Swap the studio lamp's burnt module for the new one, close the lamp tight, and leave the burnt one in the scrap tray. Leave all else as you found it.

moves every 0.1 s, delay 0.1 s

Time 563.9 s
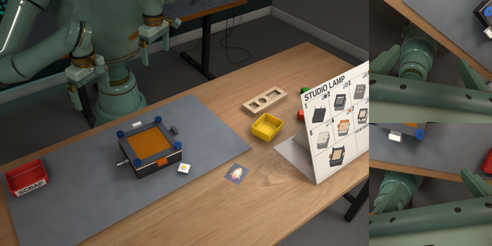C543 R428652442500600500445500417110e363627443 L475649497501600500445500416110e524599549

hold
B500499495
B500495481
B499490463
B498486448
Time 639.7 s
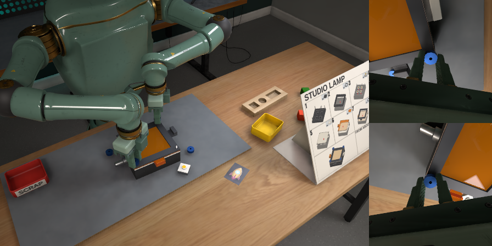C543 R462683403500600500535500594022e390620403 L477685452500600500487500599022e529624502

R500499501501440500500 L499498500501442500500
R500499501501440500500 L499498499501442500500
R499499501500441500500 L500498499501442500500
R499499501501441500500 L500498499501441500500
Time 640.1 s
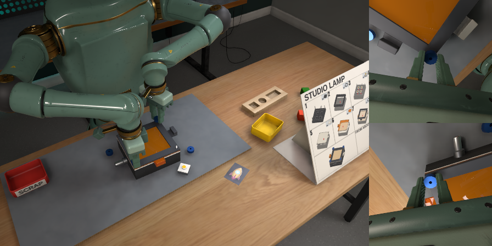C543 R462683403500600500451500587022e391616404 L477685453500600500417500556022e528615501

R499499502501441501500 L500498499501441500500e494480500
R499499502500441500500 L500498499500442500500
R499499501501441500500 L500499499500443499500
R499499501501440501500 L501499499500442499500
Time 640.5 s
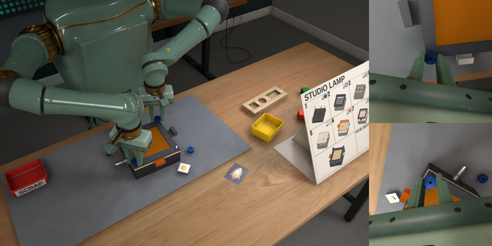C543 R462683403501600499402501519022e391613404 L477685453499600501403500474022e525606501

R499499501501441501500 L501498499499442499500
R499498501500441500500 L501497500499442499500
R499496501500445500500 L501495500500446500500
R499489501500465501500 L501489500500466500500
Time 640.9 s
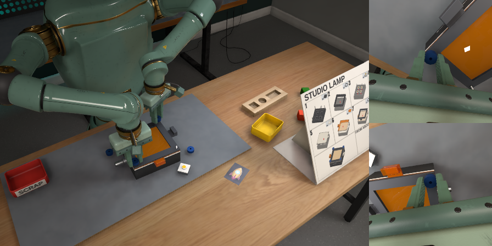C543 R462683403501600500421500438022e392611405 L477684453500600500455500411022e520597501

R500484501 L501483500
R500487501500498500500 L500487501500498499500
L499494501
hold
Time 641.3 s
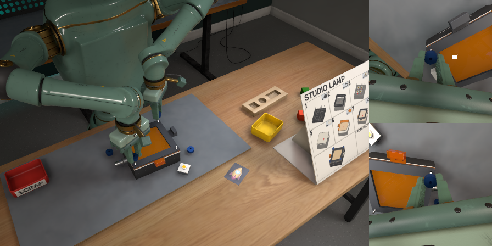C543 R462678403500600500436500423022e392607405 L477679453500600500474500403022e517591502

hold
hold
hold
R495496496500508500500 L505502507500506500500
R489494491500519500500 L511505515500514500500
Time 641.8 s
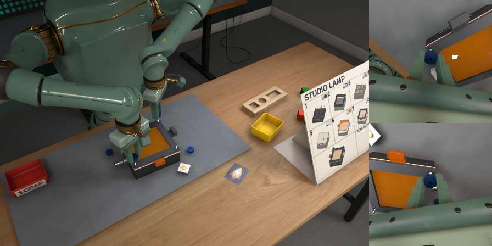C543 R462678403500600500436500423022e391607405 L477679452500600500474500403022e517590502

R482500486500532500500 L517512523500523500500
R479512484500543500500 L520519526500531500500
R484529488500549500500 L514529519500535500500
R492542494499549500500 L507536510500535499500
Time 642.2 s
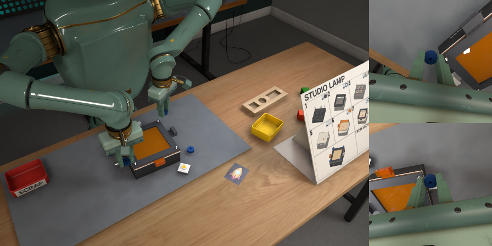C543 R456679398500600500410500457022e385609404 L483684461499600500445500416022e527595508

R497545498499543500500 L503536504500530499500
R499538500500534500500 L501529501499522500500
R500524501500520500500 L500518500499512500500
R500512501499509499500 L500510500
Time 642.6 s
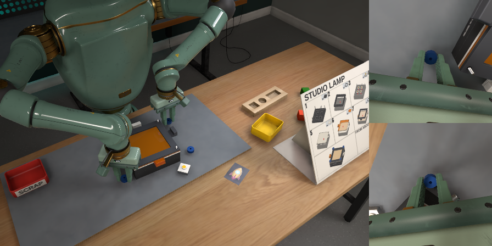C543 R453697396499600500402499517022e385620403 L485698463500600500415500447022e531608507

R500504500
L499501501
hold
hold
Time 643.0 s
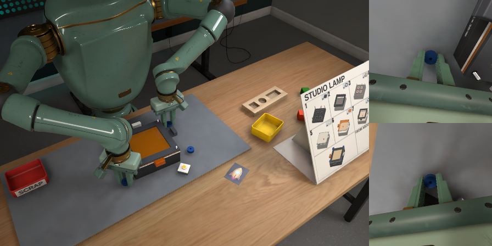C543 R454699396501600499403501525022e385622403 L485701463500600499413500450022e531610506

R499502501501500500528 L499501501501500500528
hold
R500501500
hold
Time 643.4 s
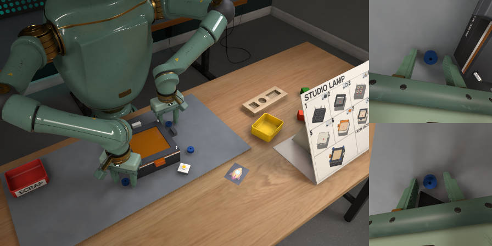C543 R453700396500600500403500526050e385622403 L485701463500600500413500451050e531610506

R500495501 L500495500
R500489501 L500488500
R499478500 L500476501
R499467500499501500500 L499464502
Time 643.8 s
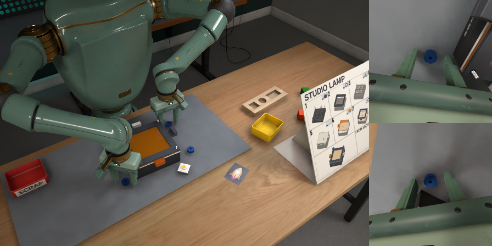C543 R454698396500600501403500526050e385621403 L485699463500600500413500450050e531609506

R499459500 L496458499500501500500
R500456501500501501500 L491459497
R500457499500501501500 L481469491
R501460497 L467482483500501501500
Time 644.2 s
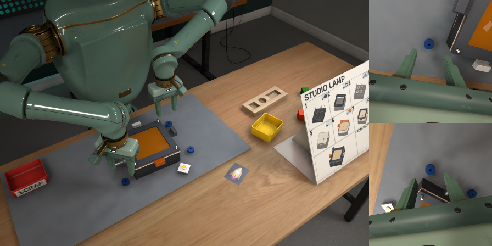C543 R453682396500600500404500527050e383613403 L484683463500600500413500451050e530598509

R501468494500501500500 L456493478
R501479492 L451497475500501500500
R500489494 L457499479
R500496497 L467500484
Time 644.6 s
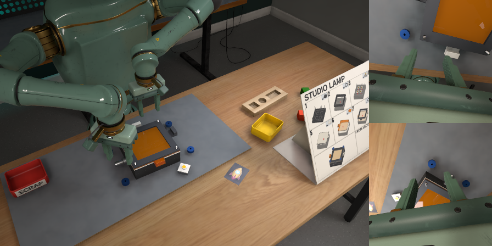C543 R454669394500600500404500528050e382606405 L468678454500600500412500452050e517596499

L480500491
L492500496
R500499501500501500500
hold
